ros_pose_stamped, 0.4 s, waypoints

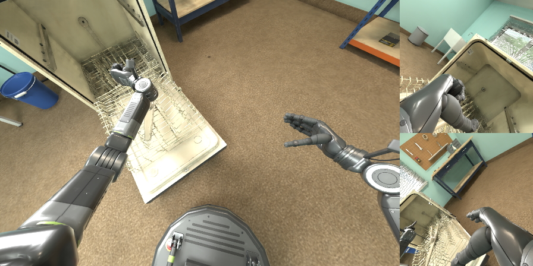R 561 -191 375, 10 97 -24, 98 -14 -15, 96, tips 15 -12 123, 21 106 124, 4 106 125, -13 107 122, -28 104 102. L 790 510 419, 92 40 -6, 39 -92 -9, 23, tips 14 0 124, 20 -38 66, 6 -38 67, -9 -26 74, -18 -26 76. Camera 329 19 800, 38 17 -91, 18 -98 -11
right_pose: {position: {x: 0.5615, y: -0.1909, z: 0.3747}, orientation: {x: -0.624, y: -0.478, z: -0.426, w: 0.447}}
right_gripper: {position: 0.0960}
right_thumb: {thumb_x: 0.0150, thumb_y: -0.0120, thumb_z: 0.1231}
right_index: {index_x: 0.0211, index_y: 0.1057, index_z: 0.1242}
right_middle: {middle_x: 0.0040, middle_y: 0.1062, middle_z: 0.1253}
right_ring: {ring_x: -0.0125, ring_y: 0.1067, ring_z: 0.1216}
right_little: {little_x: -0.0281, little_y: 0.1044, little_z: 0.1022}
left_pose: {position: {x: 0.7897, y: 0.5097, z: 0.4192}, orientation: {x: -0.719, y: -0.118, z: -0.664, w: 0.168}}
left_gripper: {position: 0.0228}
left_thumb: {thumb_x: 0.0135, thumb_y: -0.0001, thumb_z: 0.1235}
left_index: {index_x: 0.0202, index_y: -0.0381, index_z: 0.0665}
left_middle: {middle_x: 0.0060, middle_y: -0.0376, middle_z: 0.0674}
left_ring: {ring_x: -0.0086, ring_y: -0.0262, ring_z: 0.0741}
left_little: {little_x: -0.0180, little_y: -0.0261, little_z: 0.0760}

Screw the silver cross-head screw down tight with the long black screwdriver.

right_pose: {position: {x: 0.5613, y: -0.1911, z: 0.3746}, orientation: {x: -0.624, y: -0.478, z: -0.427, w: 0.447}}
right_thumb: {thumb_x: 0.0149, thumb_y: -0.0119, thumb_z: 0.1231}
right_index: {index_x: 0.0211, index_y: 0.1056, index_z: 0.1243}
right_middle: {middle_x: 0.0039, middle_y: 0.1062, middle_z: 0.1253}
right_ring: {ring_x: -0.0126, ring_y: 0.1067, ring_z: 0.1216}
right_little: {little_x: -0.0282, little_y: 0.1043, little_z: 0.1022}
left_pose: {position: {x: 0.7758, y: 0.5293, z: 0.4215}, orientation: {x: -0.679, y: -0.260, z: -0.616, w: 0.301}}
left_gripper: {position: 0.0257}
left_thumb: {thumb_x: 0.0126, thumb_y: 0.0002, thumb_z: 0.1241}
left_index: {index_x: 0.0203, index_y: -0.0405, index_z: 0.0627}
left_middle: {middle_x: 0.0058, middle_y: -0.0400, middle_z: 0.0647}
left_ring: {ring_x: -0.0090, ring_y: -0.0257, ring_z: 0.0747}
left_little: {little_x: -0.0155, little_y: -0.0261, little_z: 0.0753}
